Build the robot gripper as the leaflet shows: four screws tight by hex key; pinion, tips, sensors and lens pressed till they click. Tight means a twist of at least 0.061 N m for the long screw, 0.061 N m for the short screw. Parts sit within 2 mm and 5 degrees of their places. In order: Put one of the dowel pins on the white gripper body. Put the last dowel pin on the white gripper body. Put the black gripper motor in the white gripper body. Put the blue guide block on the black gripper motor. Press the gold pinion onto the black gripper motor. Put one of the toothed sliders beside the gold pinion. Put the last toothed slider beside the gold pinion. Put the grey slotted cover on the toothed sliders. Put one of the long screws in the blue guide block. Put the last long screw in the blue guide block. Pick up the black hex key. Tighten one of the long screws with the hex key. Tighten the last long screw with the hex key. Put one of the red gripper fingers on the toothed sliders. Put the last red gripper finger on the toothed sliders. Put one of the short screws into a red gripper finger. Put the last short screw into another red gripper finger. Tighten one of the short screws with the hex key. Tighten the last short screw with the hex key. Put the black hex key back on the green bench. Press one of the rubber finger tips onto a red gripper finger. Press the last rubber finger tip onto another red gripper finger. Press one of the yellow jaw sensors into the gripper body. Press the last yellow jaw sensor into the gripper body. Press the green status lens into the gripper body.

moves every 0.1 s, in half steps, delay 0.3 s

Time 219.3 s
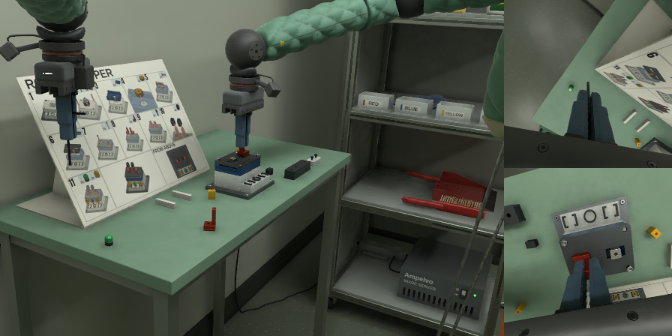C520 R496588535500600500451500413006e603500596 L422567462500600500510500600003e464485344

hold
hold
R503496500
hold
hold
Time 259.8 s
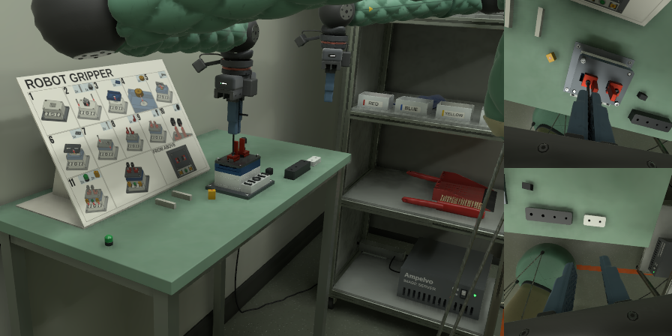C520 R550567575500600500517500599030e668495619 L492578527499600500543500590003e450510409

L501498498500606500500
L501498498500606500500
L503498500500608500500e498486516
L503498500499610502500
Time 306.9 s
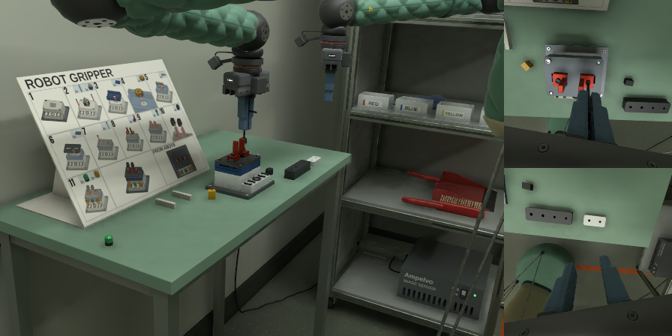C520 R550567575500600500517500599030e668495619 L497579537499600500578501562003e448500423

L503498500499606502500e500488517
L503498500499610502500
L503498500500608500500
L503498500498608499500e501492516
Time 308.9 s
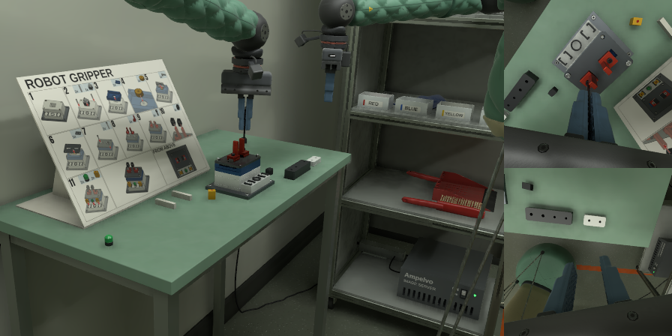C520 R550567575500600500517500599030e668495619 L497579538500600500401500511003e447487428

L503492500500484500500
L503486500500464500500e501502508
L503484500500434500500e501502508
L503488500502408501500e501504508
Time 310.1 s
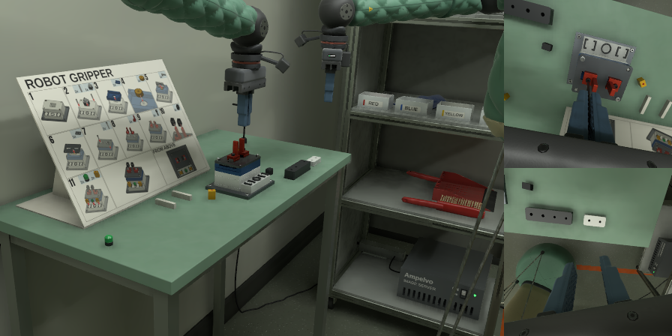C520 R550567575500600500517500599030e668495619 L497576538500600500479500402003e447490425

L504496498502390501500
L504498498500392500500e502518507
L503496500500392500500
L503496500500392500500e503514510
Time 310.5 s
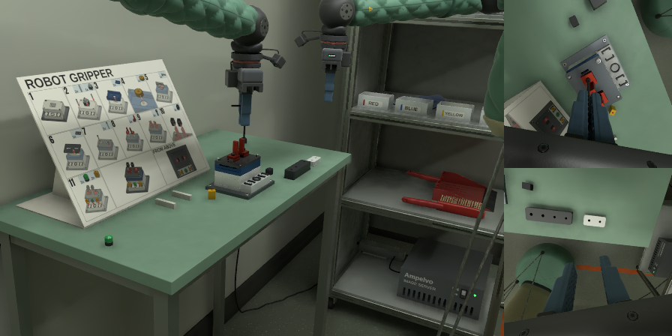C520 R550567575500600500517500599030e668495619 L497576537500600500547500412003e447493425

L504496498500392500500
L503494500502394501500
L504496498502392501500e504518511
L506496499500392500500
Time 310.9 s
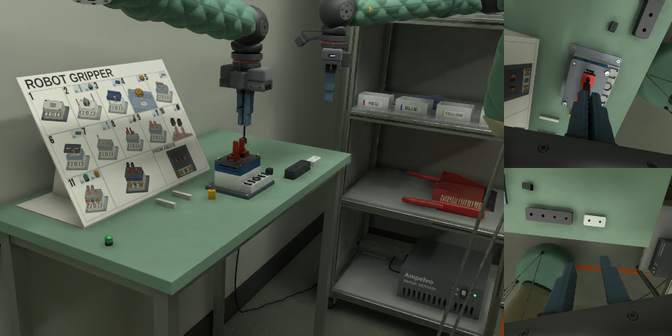C520 R550567575500600500517500599030e668495619 L497576537500600500596500474003e448495424

L504496501500394500500e503514512
L504496501500392500500
L504496501500392500500
L503496500500392500500e504520508
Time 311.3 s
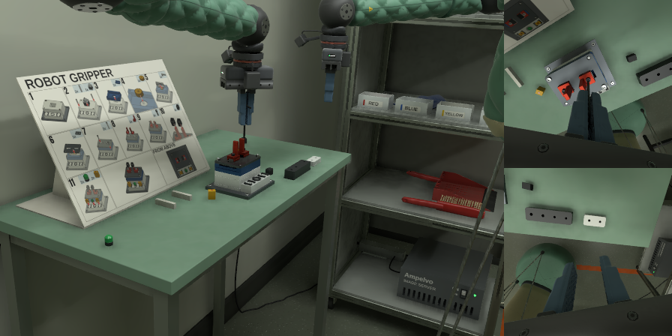C520 R550567575500600500517500599030e668495619 L498575537500600500586500551003e448498423

L503496500502392501500
L502496501502394501500e504516511
L502496501500400500500
L502494501500408500500
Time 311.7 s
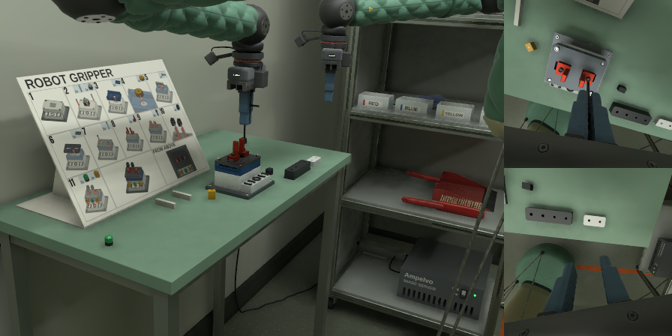C520 R550567575500600500517500599030e668495619 L498575537500600500511500599003e448501423

L503498500500444500500
L503498500500478500500
hold
hold
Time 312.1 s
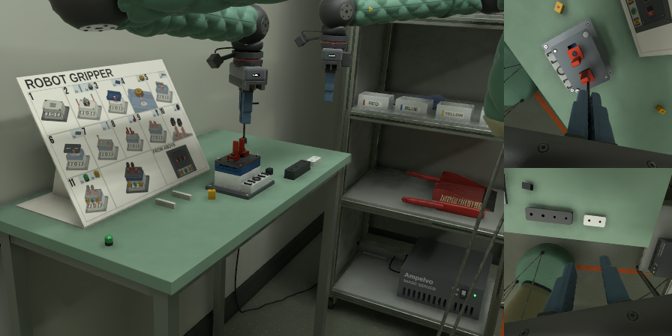C520 R550567575500600500517500599030e668495619 L497575538500600500453500588003e449504422

hold
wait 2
L504504498e502500514
L504512498
L503512500
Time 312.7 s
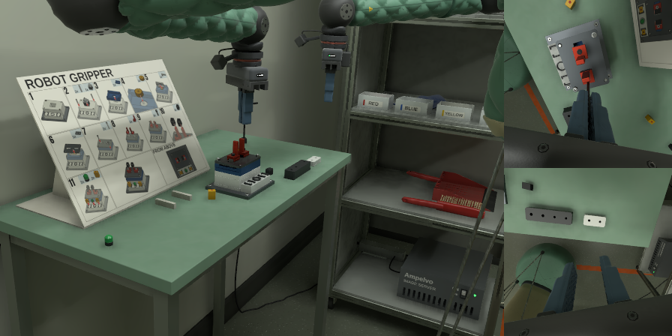C520 R550567575500600500517500599030e668495619 L497575538500600500449500586003e449504422

L503512500
L503506500
L503504500
hold
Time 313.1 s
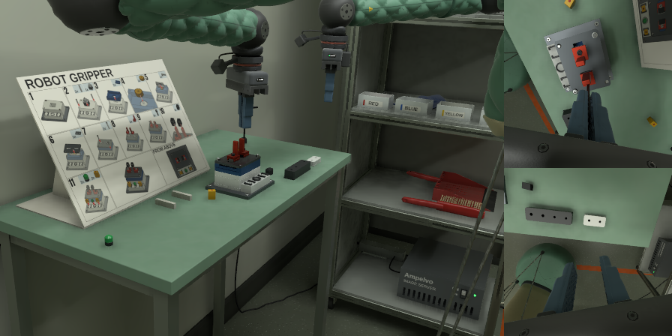C520 R550567575500600500517500599030e668495619 L497578538500600500449500586003e449505422

hold
L504498498500544500500
L504498498500590500500e499490514
L504498498500608500500
L504498498500606500500
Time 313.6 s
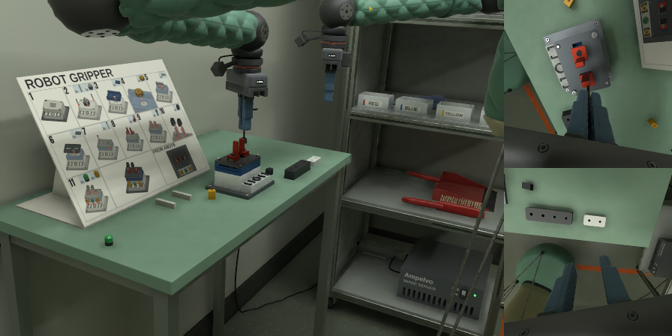C520 R550567575500600500517500599030e668495619 L497579538500600500452500588003e449505423

L504498498500608500500e501490516
L504498498500608500500
L504498498498606499500e500486517
L502498497497608500500
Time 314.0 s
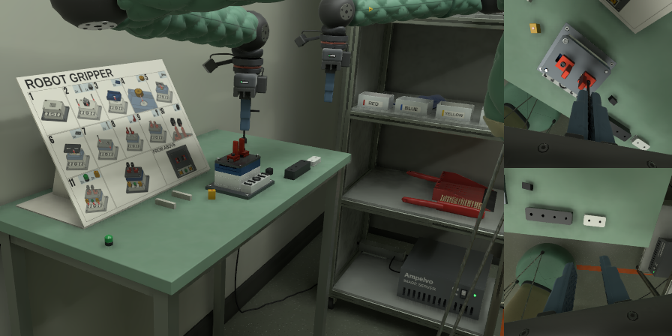C520 R550567575500600500517500599030e668495619 L498579537500600500529500596003e448501423

L502498497499608502500
L501498498500608500500e500490513
L503498500498608499500
L503498500498608499500
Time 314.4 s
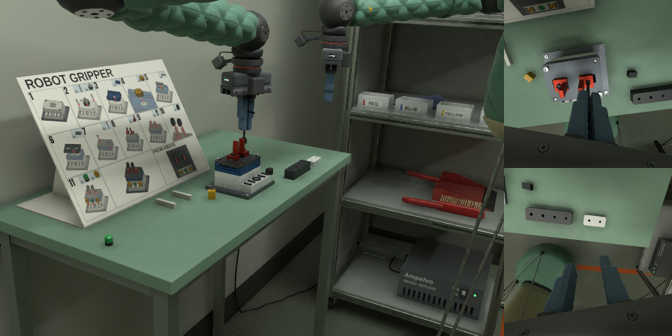C520 R550567575500600500517500599030e668495619 L497579537499600500589501545003e448498424

L503498500500606500500e501492516
L503498500500606500500
L503498500499608502500e502488521
L503498500500606500500
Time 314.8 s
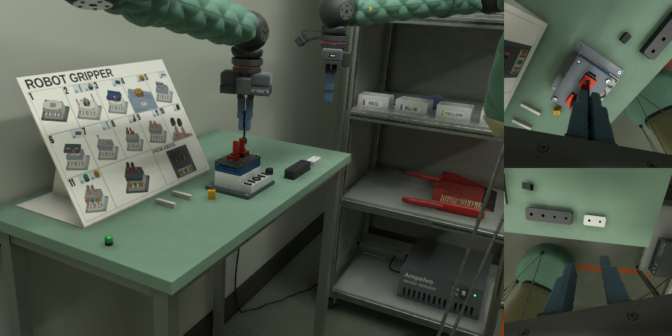C520 R550567575500600500517500599030e668495619 L497579537500600500594500466003e448495424

L503498500498606499500
L503498500500608500500e501490516
L503498500500608500500
L503498500500606500500
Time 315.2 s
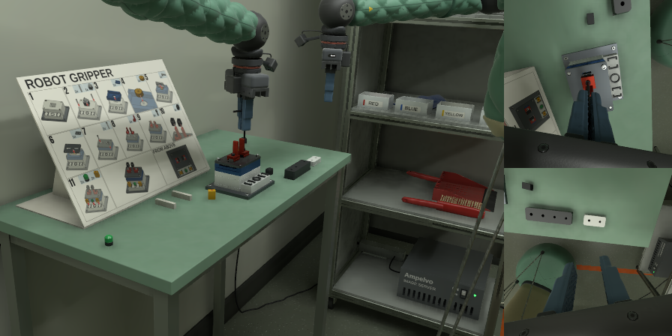C520 R550567575500600500517500599030e668495619 L497579537500600500540500408003e447492425

L504498501500604500500e503494520
L504498501500606500500
L504498501498608499500
L503498500498608499500e501490516
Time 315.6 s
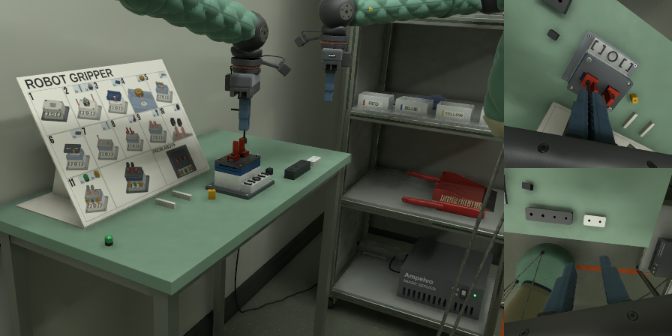C520 R550567575500600500517500599030e668495619 L497579538500600500461500408003e447489427

L504498498500608500500
L504498498500606500500
L504498498500582500500
L503498500500540500500e502496517
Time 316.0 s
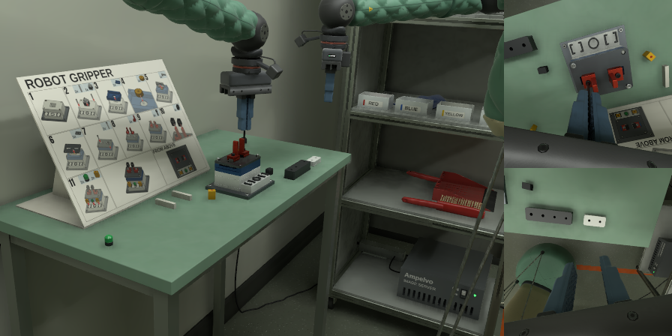C520 R550567575500600500517500599030e668495619 L497579538500600500404500473003e447486428

L503498500500512500500
hold
hold
L503492500500484500500
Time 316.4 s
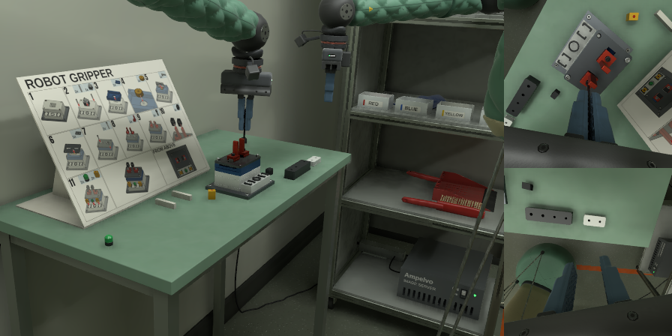C520 R550567575500600500517500599030e668495619 L497579538500600500401499511003e447485428

L503486500500464500500
L503484500500434500500
L503488500500406500500e501508508
L501492498500396500500
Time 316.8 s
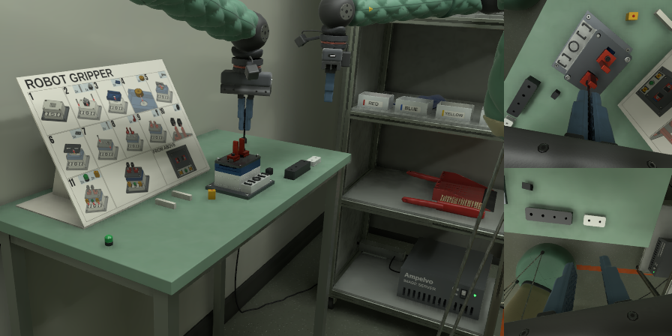C520 R550567575500600500517500599030e668495619 L497578538500600500400500504003e447485428

L501494498499394502500
L502496497499394502500e501516506
L503496500502394501500
L503496500502394501500e501512506
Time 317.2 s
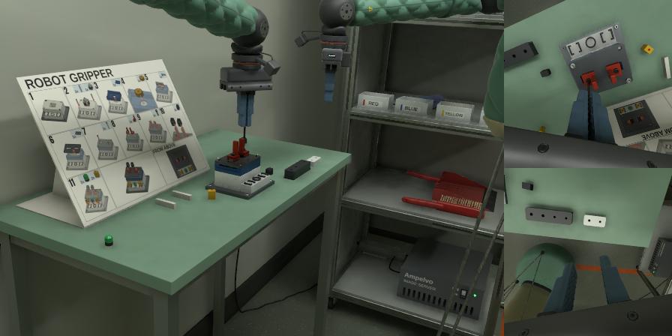C520 R550567575500600500517500599030e668495619 L497576538500600500421500439003e447487427

L504496498500392500500
L503494500500392500500
L502496497500394500500e502516507
L504498498500394500500
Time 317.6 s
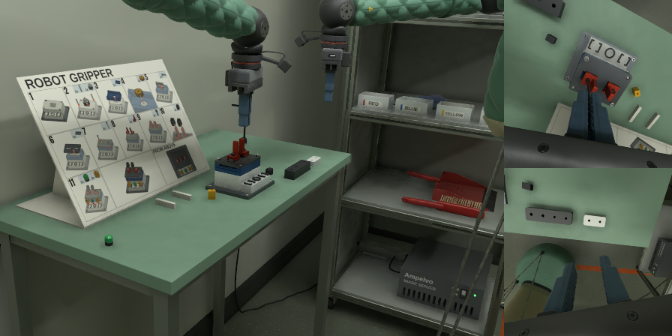C520 R550567575500600500517500599030e668495619 L497576538500600500500500400003e447489426

L504496501500394500500e501512508
L504496498500392500500
L504494498500392500500
L504496498500394500500e504520511
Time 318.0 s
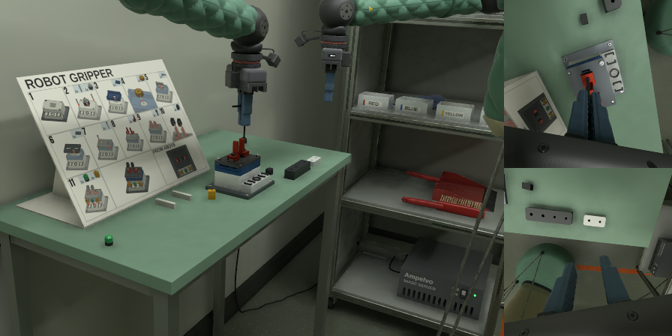C520 R550567575500600500517500599030e668495619 L497576537500600500572500430003e447492425

L503498500499394502500
L504496501502392501500e503514510
L504496501502392501500
L503496500500390500500
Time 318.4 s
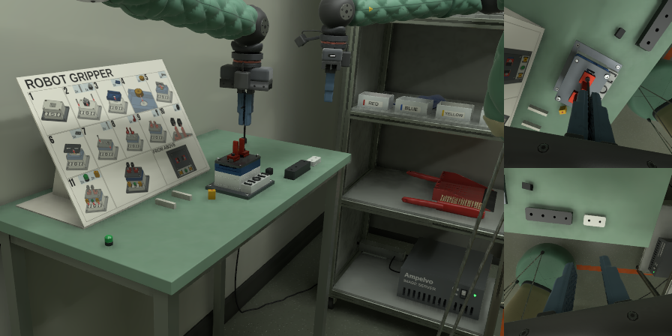C520 R550567575500600500517500599030e668495619 L497576537500600500600500494003e448495424

L503496500500394500500e503516510
L504496501500392500500
L504496501500394500500
L503496500502392501500e504518508
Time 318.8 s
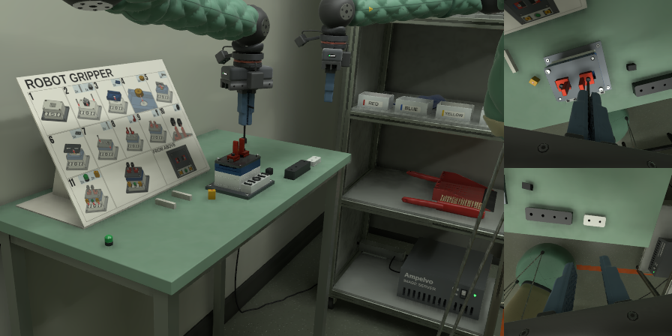C520 R550567575500600500517500599030e668495619 L497576537500600500573500569003e448497423

L503496500502392501500
L503496500500398500500e503512510
L503496500500408500500
L503496502500442500500
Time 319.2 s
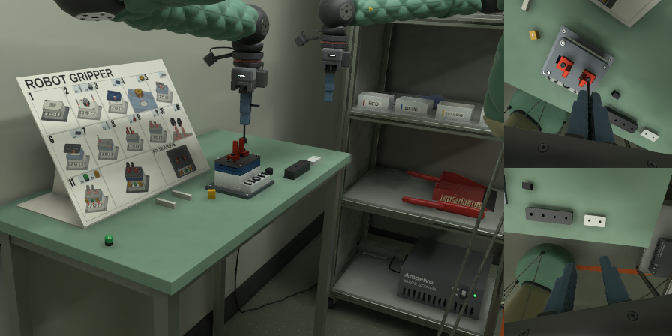C520 R550567575500600500517500599030e668495619 L498575538500600500491500600003e448500423

hold
L503496500
L503496500500500503500
L503496500
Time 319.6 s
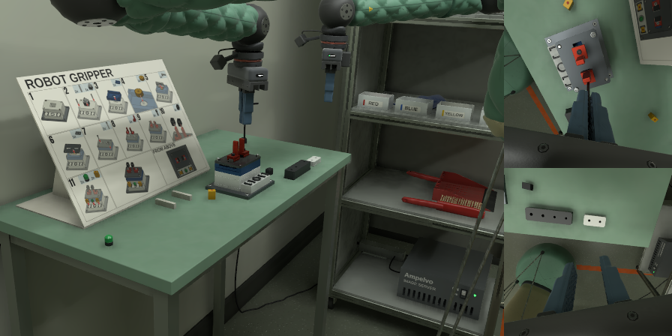C520 R550567575500600500517500599030e668495619 L498575538500600500448500586003e448502423

L503496500500500500500
hold
hold
hold
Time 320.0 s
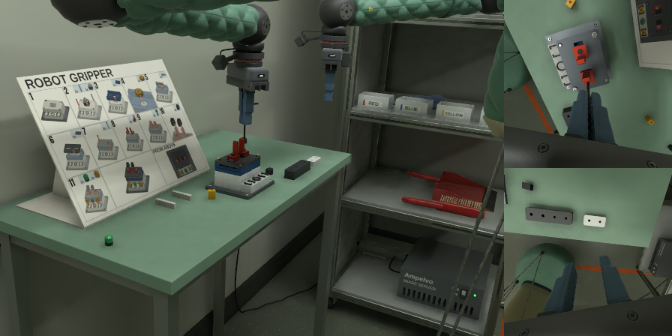C520 R550567575500600500517500599030e668495619 L498575538499600500448500586003e448502423

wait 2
L503506500
L503512500
L503514500
L503510500
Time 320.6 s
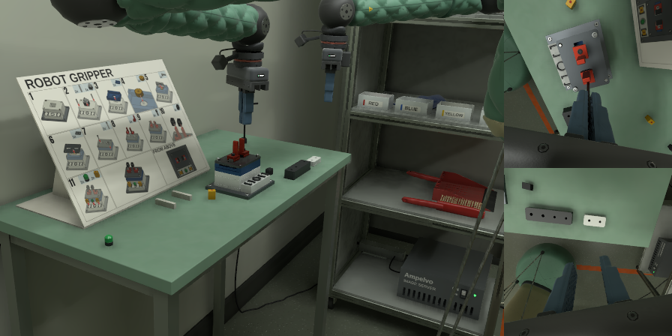C520 R550567575500600500517500599030e668495619 L498576538500600500448500586003e448502423

L503506500
L503502500
L503500500
hold
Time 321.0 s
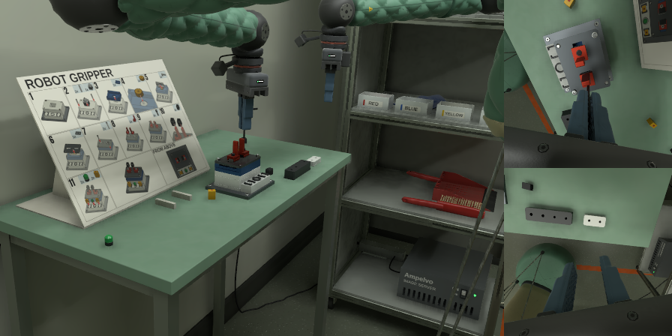C520 R550567575500600500517500599030e668495619 L498579538500600500448500586003e449503423

hold
L504498498500544500500
L502498497500590500500e499488512
L502498497500604500500
L502498497500606500500
L504498498500608500500e501490516
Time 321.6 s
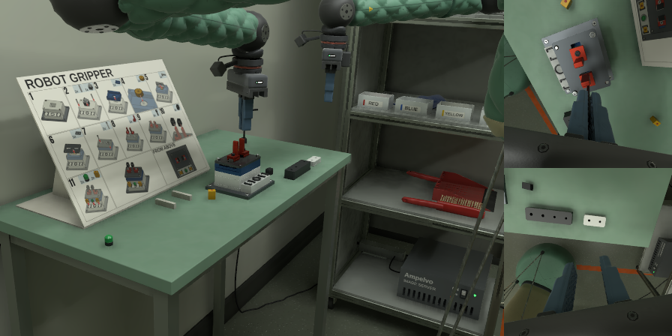C520 R550567575500600500517500599030e668495619 L498579538500600500479500598003e448502423

L504498498497608500500
L502498497497608500500e500486517
L501498498498606499500
L501498498500610500500e501488516
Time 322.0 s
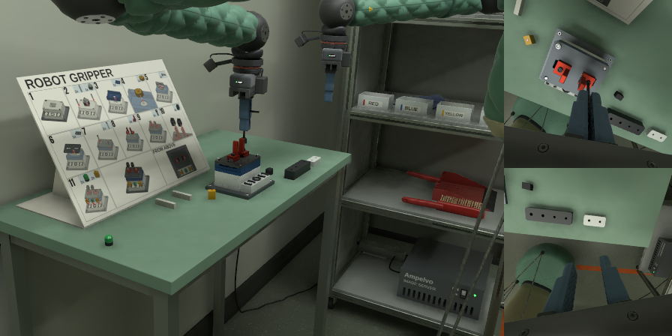C520 R550567575500600500517500599030e668495619 L498579537500600500548500588003e448499424

L503498500500608500500
L503498500500606500500
L503498500500606500500e501490516
L501498498500610500500
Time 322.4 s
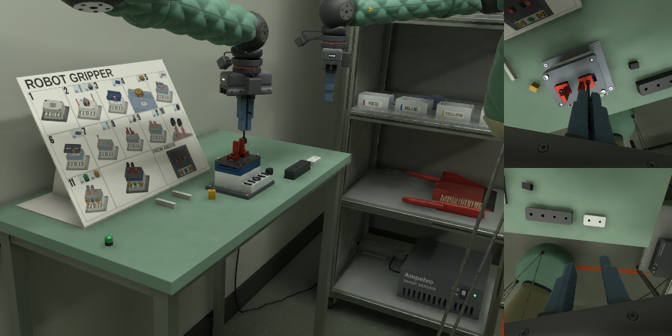C520 R550567575500600500517500599030e668495619 L497579537500600500599500516003e448495424

L503498500499608502500
L503498500499608502500e501492518
L503498500500608500500
L502498501498606499500e501490518
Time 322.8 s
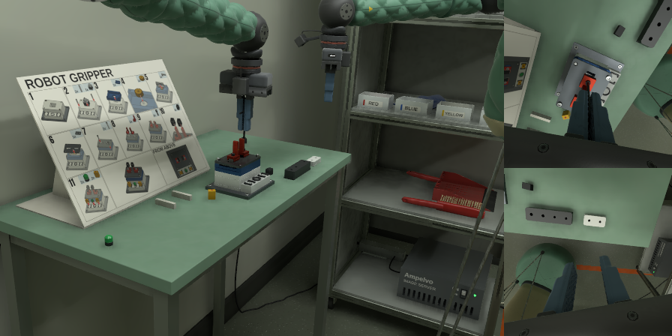C520 R550567575500600500517500599030e668495619 L497579537500600500586500449003e447493425

L503498500500608500500
L503498500500610500500
L503498500500608500500e500492513
L503498500500606500500
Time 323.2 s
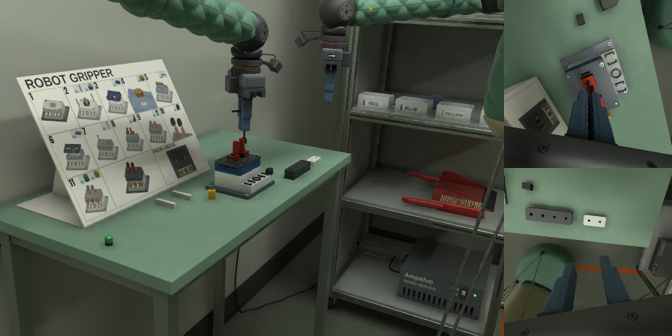C520 R550567575500600500517500599030e668495619 L497579537500600500512500401003e447490426

L503498500500608500500e503492520
L504498501500608500500
L504498501500606500500
L504498501500606500500e503492520
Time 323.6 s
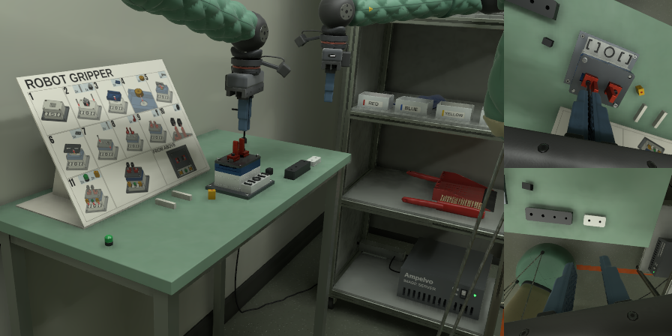C520 R550567575500600500517500599030e668495619 L497579538500600500444500417003e447487427

L504498501500606500500
L503498500500582500500
L504498498500542500500
L504498498500516500500
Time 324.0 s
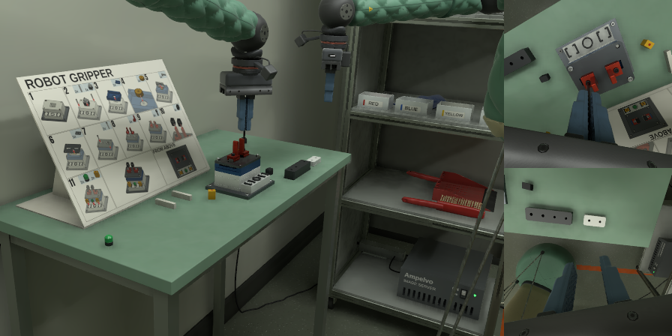C520 R550567575500600500517500599030e668495619 L497579538500600500401500483003e447484428

hold
hold
L503492500500484500500
L503486500500464500500e502500511
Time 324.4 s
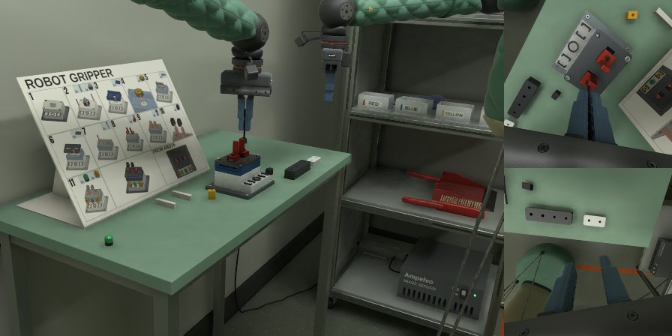C520 R550567575500600500517500599030e668495619 L497579538499600500401499513003e447484428

L501484498500434500500e501500508
L501488498500406500500e501508506
L501492498500394500500e503516510
L503494500500392500500e503516512
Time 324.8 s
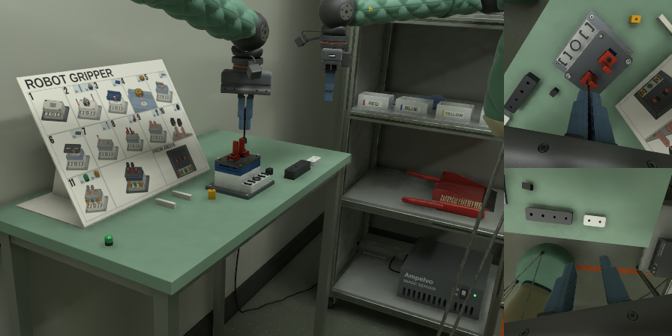C520 R550567575500600500517500599030e668495619 L497577538500600500401500486003e447484428

R503498500 L503496500500394500500
L501496498500392500500
L501496498499394502500e501514508
L503496500499392502500
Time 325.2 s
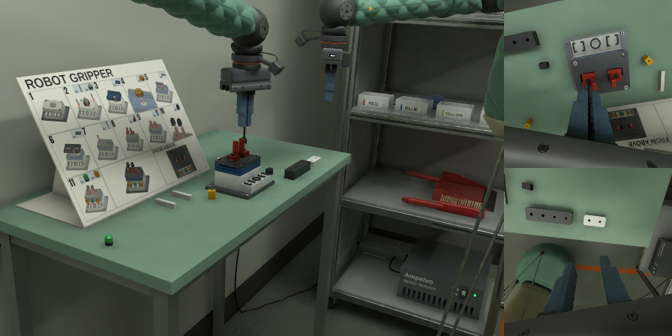C520 R550567575500600500517500599030e668495619 L497577538500600500442500419003e447486427

L503496500500392500500e501510508
L502496497502392501500
L504494498502394501500
L504496498500394500500e502520507
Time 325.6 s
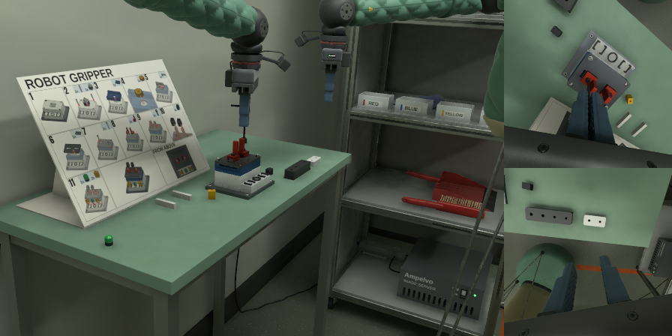C520 R550567575500600500517500599030e668495619 L497576538500600499509499400003e447488426

L504496498500392500500
L504496501500394500500e501512508
L506498499500392500500
L504496501500392500500
